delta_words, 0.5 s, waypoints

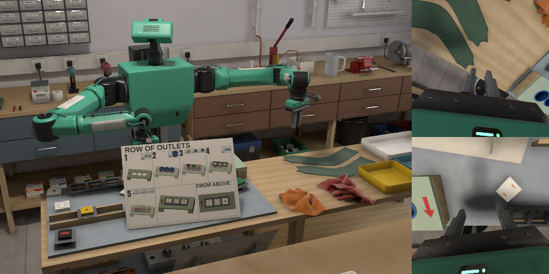R -246 825 1653, 0 100 -1, -87 0 -49, 64. L 405 730 1880, 0 100 -1, -75 -1 -66, 20. Base. Camera 942, 0 39 92, 100 0 0

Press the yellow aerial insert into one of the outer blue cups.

R left 133 up 8 near 91 tipaway 1 cw 5 L left 1
